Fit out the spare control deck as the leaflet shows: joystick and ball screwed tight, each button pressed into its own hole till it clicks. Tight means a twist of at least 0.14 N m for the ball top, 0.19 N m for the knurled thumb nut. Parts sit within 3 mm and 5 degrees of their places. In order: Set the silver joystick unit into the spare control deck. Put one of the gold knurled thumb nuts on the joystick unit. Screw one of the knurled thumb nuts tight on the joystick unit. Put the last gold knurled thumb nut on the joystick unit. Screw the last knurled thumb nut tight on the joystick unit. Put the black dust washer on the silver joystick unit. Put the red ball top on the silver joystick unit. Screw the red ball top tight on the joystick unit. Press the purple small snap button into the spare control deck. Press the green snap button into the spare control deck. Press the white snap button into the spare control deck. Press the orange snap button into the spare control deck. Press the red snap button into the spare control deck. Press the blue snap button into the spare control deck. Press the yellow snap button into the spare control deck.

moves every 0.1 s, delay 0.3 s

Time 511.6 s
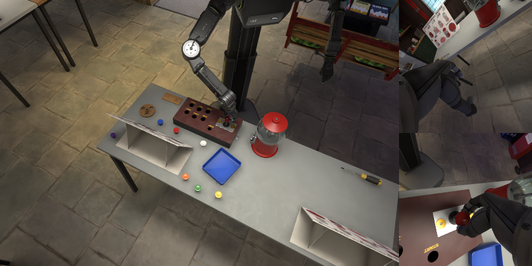C558 R536794459462592498592538506028t512520604i520560605m505560605r492533552l483533547e486710503 L683786529500600500515500599033t513492592i513430593m505463562r492466555l482467550e695700612

R497499497499582499500t503512497i499494499m499495499r500500498l500500498e494507511
R496499498499582499500t502511498l500501498
R495499499498582499500m500496499r499501498
R495499499498582500500t502510498i499495499
R494499500499582500500m500497499l500501499
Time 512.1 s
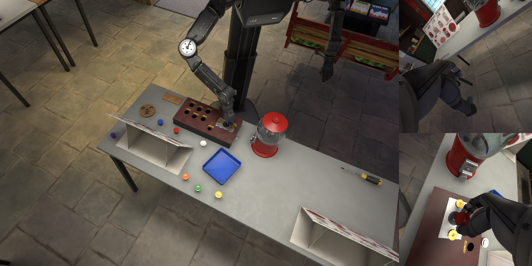C558 R535794459480592533549538422028t512519604i520560605m505559605r492533549l482533544e482712507 L683786529500600500515500599033t513492592i513430593m505463562r492466555l482467550e695700612

R494499501499577501500t502507499i499497500m500498500e509513503
R495499500499555501500t501503500i500499500m500499500e507507499
R497499500499526501500t500499500i500501500m500501500l500499501
R500499499500487501500i500502500m500502500
R502499499500456501500t501500500i500503500m500503500
